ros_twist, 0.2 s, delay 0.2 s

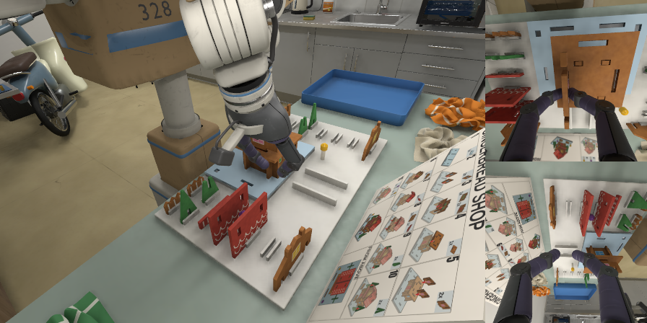R 475 -177 262, -1 34 -94, -100 0 1, 18, tips 0 -18 146, 0 17 146. L 298 31 159, 0 -5 -100, 0 100 -5, 1, tips 0 9 145, 0 -9 146. Base. Camera 654 -454 528, -52 60 -61, 78 62 -7

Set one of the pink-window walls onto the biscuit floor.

right_twist: {linear: {x: 0.000, y: 0.000, z: 0.000}, angular: {x: 0.00, y: 0.00, z: 0.00}}
right_gripper: {position: 0.019}
right_thumb: {thumb_x: 0.000, thumb_y: 0.000, thumb_z: 0.000}
right_index: {index_x: 0.000, index_y: 0.000, index_z: 0.000}
left_twist: {linear: {x: -0.002, y: 0.003, z: -0.003}, angular: {x: 0.00, y: 0.00, z: 0.00}}
left_gripper: {position: 0.000}
left_thumb: {thumb_x: 0.000, thumb_y: 0.000, thumb_z: 0.000}
left_index: {index_x: 0.000, index_y: 0.000, index_z: 0.000}
cmd_vel: {linear: {x: 0.000, y: 0.000}, angular: {z: 0.00}}
